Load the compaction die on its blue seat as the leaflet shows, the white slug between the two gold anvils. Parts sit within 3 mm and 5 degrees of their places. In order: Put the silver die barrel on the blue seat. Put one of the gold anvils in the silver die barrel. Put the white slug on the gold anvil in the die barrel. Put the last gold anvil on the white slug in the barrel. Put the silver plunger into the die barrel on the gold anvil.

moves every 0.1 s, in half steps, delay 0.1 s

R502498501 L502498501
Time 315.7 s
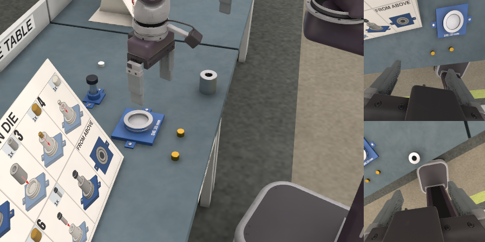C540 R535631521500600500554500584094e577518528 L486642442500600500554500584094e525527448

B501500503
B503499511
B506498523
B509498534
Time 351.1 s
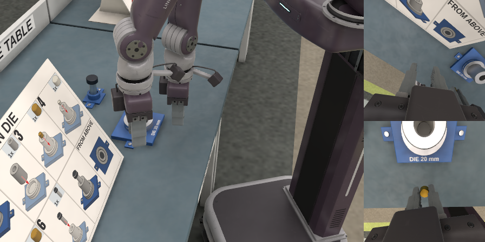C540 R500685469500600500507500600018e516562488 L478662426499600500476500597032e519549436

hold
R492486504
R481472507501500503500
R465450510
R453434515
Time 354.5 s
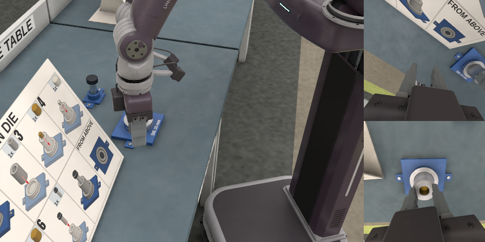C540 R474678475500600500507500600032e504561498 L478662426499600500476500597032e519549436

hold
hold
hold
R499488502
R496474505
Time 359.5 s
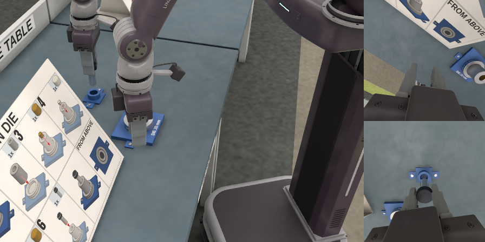C540 R441673507500600500507500600031e489567522 L478662426499600500476500597032e519549437

hold
hold
R509492492
R519486485
R534476471
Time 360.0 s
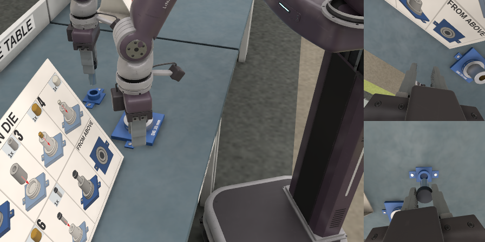C540 R441672506500600500507500600031e489566521 L478662426499600500476500597032e519549437

R548466461
R559454447
R565448441
R569452436
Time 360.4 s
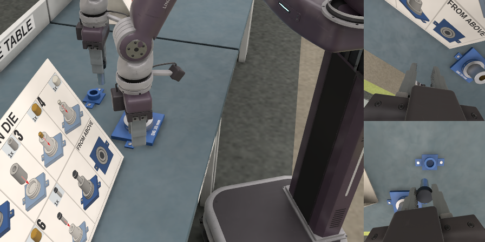C540 R450666498500600500507500600031e493557516 L478662426500600500476500597032e519549437

R572460433
R572472433
R568480438
R560494450
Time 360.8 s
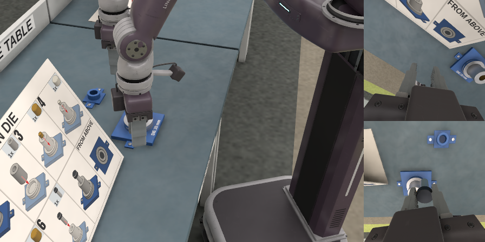C540 R464658484500600500507500600031e502547507 L478662426500600500476500597032e519549437

R546504462
R529510476
R516514488
R509510499
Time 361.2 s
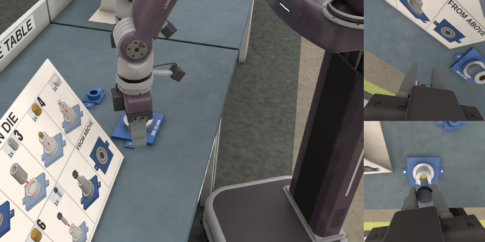C540 R473659476500600501507499600031e507546501 L478662426499600500476500597032e519549437

R504504501
hold
hold
R501498503
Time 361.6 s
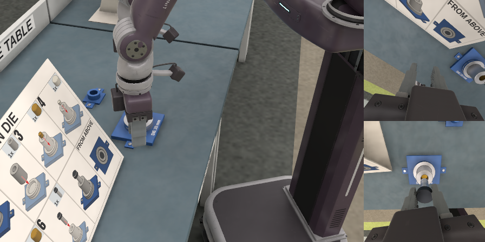C540 R474661475500600500507500600031e507547501 L478662426499600500476500597032e519549436

hold
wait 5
R503504503
R503514503499500502500
R503518503
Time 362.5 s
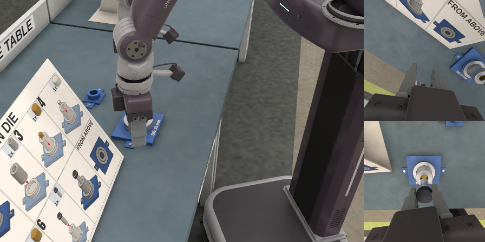C540 R474662475500600500507500600031e507547501 L478662426499600500476500597032e519549436

R503516503
R501512503
R501508503
R502506501
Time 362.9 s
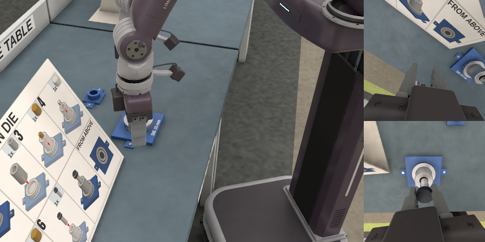C540 R474666476500600500507500600031e506550500 L478662426499600500476500597032e519549436

R502508501
R502508501
R501508503
R501508503
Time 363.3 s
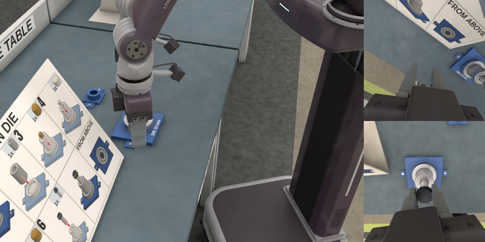C540 R474668475499600500507500600031e506552500 L478662426499600500476500597032e519549436

R504508501
R504504501
R501502503
hold
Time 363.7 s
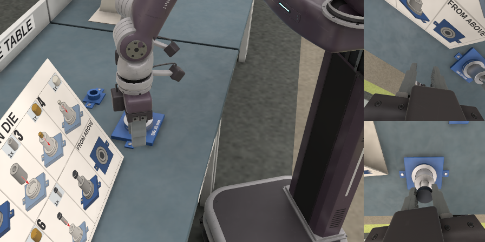C540 R474670475499600500507500600031e505554499 L478662426499600500476500597032e519549436

hold
hold
R502498501500500500525
hold
